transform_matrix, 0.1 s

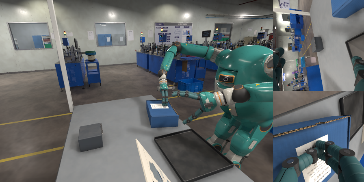R 528 -32 887, 9 64 -76, 11 75 65, 0, tips 0 1 143, 12 3 146, -12 3 147. L 548 272 1006, 84 -39 -38, -34 16 -93, 126, tips 0 75 146, 12 -74 146, -12 -74 147. Base. Camera 806 844 1304, -9 -94 -33, -99 11 -3
right matrix: -0.990 0.107 0.092 0.528 0.141 0.754 0.642 -0.032 0.000 0.648 -0.761 0.887; gripper: 0.000; thumb: 0.000 0.001 0.143; index: 0.012 0.003 0.146; middle: -0.012 0.003 0.147
left matrix: -0.421 -0.345 0.839 0.548 -0.907 0.158 -0.390 0.272 0.002 -0.925 -0.379 1.006; gripper: 0.126; thumb: 0.000 0.075 0.146; index: 0.012 -0.074 0.146; middle: -0.012 -0.074 0.147
base: 0.000 0.000 0.000

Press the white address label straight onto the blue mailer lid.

right matrix: -0.990 0.111 0.085 0.528 0.140 0.756 0.640 -0.034 0.007 0.645 -0.764 0.908; thumb: 0.000 -0.003 0.144; index: 0.012 0.003 0.145; middle: -0.012 0.002 0.146
left matrix: -0.421 -0.344 0.839 0.549 -0.907 0.158 -0.391 0.272 0.002 -0.926 -0.379 1.006; index: 0.012 -0.073 0.146
